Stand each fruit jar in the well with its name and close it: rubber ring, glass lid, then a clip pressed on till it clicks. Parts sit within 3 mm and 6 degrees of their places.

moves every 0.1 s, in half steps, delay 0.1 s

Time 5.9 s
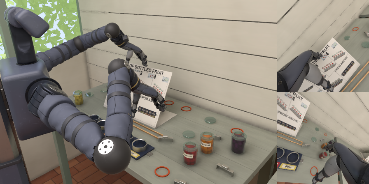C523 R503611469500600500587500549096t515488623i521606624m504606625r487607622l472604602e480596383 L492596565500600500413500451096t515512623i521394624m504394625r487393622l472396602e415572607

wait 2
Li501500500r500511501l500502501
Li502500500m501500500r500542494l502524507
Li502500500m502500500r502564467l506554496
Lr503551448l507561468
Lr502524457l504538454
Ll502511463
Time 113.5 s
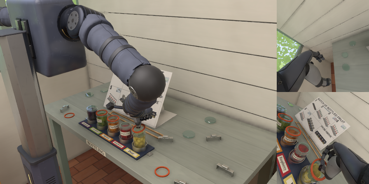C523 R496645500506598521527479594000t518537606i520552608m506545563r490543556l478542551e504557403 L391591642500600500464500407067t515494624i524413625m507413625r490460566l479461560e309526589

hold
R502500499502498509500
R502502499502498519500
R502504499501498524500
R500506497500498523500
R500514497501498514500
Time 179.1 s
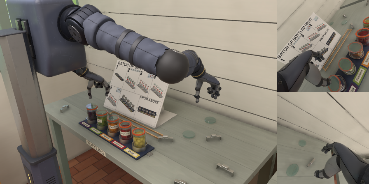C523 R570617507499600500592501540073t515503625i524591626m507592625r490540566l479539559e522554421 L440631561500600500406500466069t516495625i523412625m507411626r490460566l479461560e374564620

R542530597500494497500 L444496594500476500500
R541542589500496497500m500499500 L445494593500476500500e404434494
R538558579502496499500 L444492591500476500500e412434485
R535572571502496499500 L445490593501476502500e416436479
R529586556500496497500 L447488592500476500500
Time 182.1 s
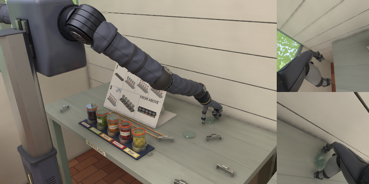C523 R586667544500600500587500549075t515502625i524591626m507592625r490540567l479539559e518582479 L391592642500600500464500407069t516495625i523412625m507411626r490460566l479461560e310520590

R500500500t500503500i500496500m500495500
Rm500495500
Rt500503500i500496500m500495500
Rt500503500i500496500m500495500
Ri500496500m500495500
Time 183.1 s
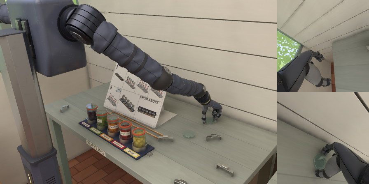C523 R586667544500600500587500548057t516508625i523580626m507579626r490540567l479539559e517582479 L391592642500600500464500407069t516495625i523412625m507411626r490460566l479461560e310520590

Ri500498500
Rt500504500m500496499r500500499
Rt500510499i500497499m500495498r500500497l500500498
Rt501513499i500495499m500494498
Rr500500497l501500497
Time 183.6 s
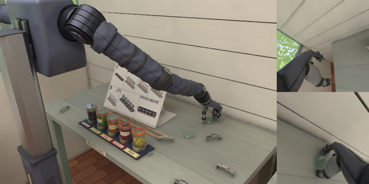C523 R586667544500600500587500548054t515508625i524577625m507578625r490540565l479539558e517582479 L391592642500600500464500407069t516495625i523412625m507411626r490460566l479461560e310520590

Rt500512499i499493499m499492499r500500497
Rr500500497l501501498
Rr500500497l500500498
R500494500
R499474498501496502500r500500497l500500498
R496448495501492502500e521486446
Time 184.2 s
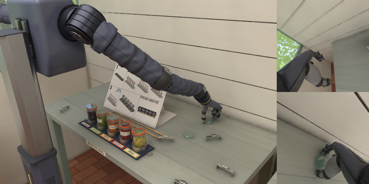C523 R586667544500600500587500548053t515508624i523576625m506577625r490540560l479540554e518582479 L391592642500600500464500407069t516495625i523412625m507411626r490460566l479461560e310520590

R484424489502484499500e527480418
R465414481500478500500r500501498l500501498
R443420469500474500500
R428432462500472500500
R417446455500472503500r499501499l500501499
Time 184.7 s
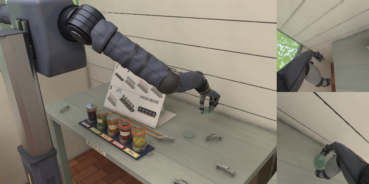C523 R580648540501600500579499561053t515508624i523576625m506577625r490541557l478541552e523577457 L391592642500600500464500407069t516495625i523412625m507411626r490460566l479461560e310521589

R413458453500474503500
R410468453500474503500
R409474451501472502500m501494499r500502499
R408480450501472502500e492450428
R405486450498474501500e493448435
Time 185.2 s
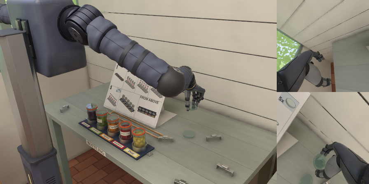C523 R557637528501600501561499579053t515508624i523576625m506577625r490542556l478542551e522568433 L391592642500600500464500407069t516495625i523412625m507411626r490460566l479461560e310521589

R404490451498474501500
R404494451500472503500
R406494451501472502500
R407496448500474500500
R405498450498474501500
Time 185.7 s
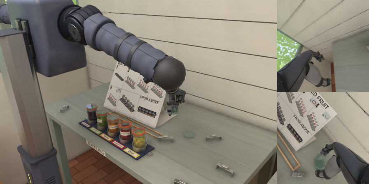C523 R531634514501600501540499592053t515508624i524576625m507577625r490543556l478542551e519555417 L391592642500600500464500407069t516495625i523412625m507411626r490460566l479461560e310521590

R405500450500474503500
R406500451501474502500
R406502451500474500500
R412510455498474501500
R423518459498476501500
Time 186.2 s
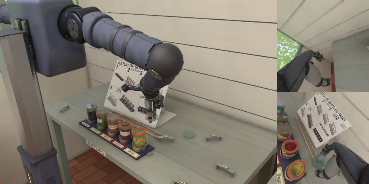C523 R506634500501600501517499599053t515508624i524576625m507577625r490543556l478542551e516544409 L391592642500600500464500407069t516495625i523412625m507411626r490460566l479461560e310521589

R447526470500482500500
R471532482500488500500
R488522494
R496508498500498503500
hold
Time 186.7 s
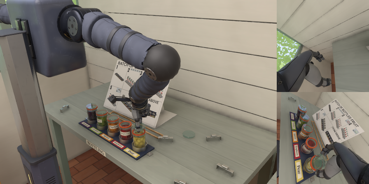C523 R494640493501600501502499600053t515508624i524576625m507577625r490543556l478542551e514545407 L391592642500600500464500407069t516495625i523412625m507411626r490460566l479461560e310521589

hold
hold
R498510501499500496500
R497522500499500493500
R497524500
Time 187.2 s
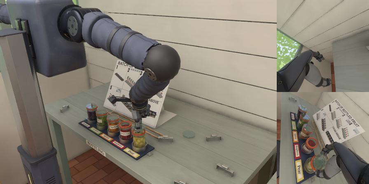C523 R493641493501600500502500600053t515508624i524576625m507577625r490543556l478542551e514546407 L391592642500600500464500407069t516495625i523412625m507411626r490460566l479461560e310521589

R498520501t500510500i500496500m499495499
Rt500503500i500499500m500498500
Rt500499500i500501500m500501500
Rt500498500i500502500m501502500
Rt500497500i500503500m500504500
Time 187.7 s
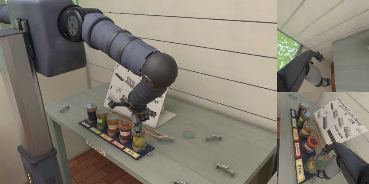C523 R493645493503600500502500600056t515506624i524577625m507578626r490543556l478542551e512550408 L391592642500600500464500407069t516495625i523412625m507411626r490460566l479461560e310521589

Rt500496500i500504500m500504500
Rt500495500i500510500m500509500r500498504l500498504
Rt500499500m500508500l500499503
Rt500502500r500498507l501498506
hold
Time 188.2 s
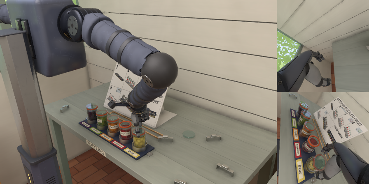C523 R493645493503600500502500600070t515502624i524588625m507588626r490541559l478540554e512550408 L391592642500600500464500407069t516495625i523412625m507411626r490460566l479461560e310521589

Rr500500504l500500503
Rr500500502l500500502
Rr500500502l500500502
Rm499500500r500500502
hold
R502496499
R502474499
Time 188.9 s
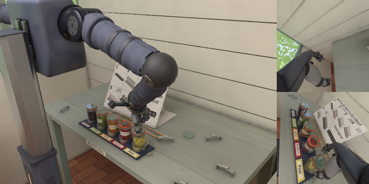C523 R493645493503600500502500600069t515505624i524588625m506589626r490541566l478539559e512550408 L391592642500600500464500407069t516495625i523412625m507411626r490460566l479461560e310521589

R500450500
R500444500
R498452501
R498474501
R500492500
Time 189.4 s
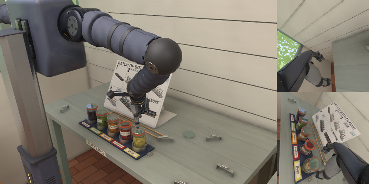C523 R493634493503600500502500600069t515505624i524588625m506589626r490541566l478539559e515541407 L391592642500600500464500407069t516495625i523412625m507411626r490460566l479461560e310521589

hold
hold
B499500500
B490500500
B475500501
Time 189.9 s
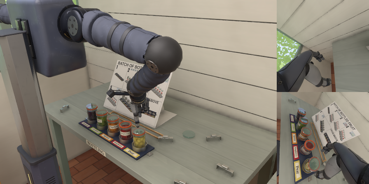C523 R493634493503600500502500600069t515505624i524588625m506589626r490541566l478539559e515540407 L391592642500600500464500407069t516495625i523412625m507411626r490460566l479461560e310521589

B461500501
B455500500
R490496490 B458500500
B469500500
B486500500
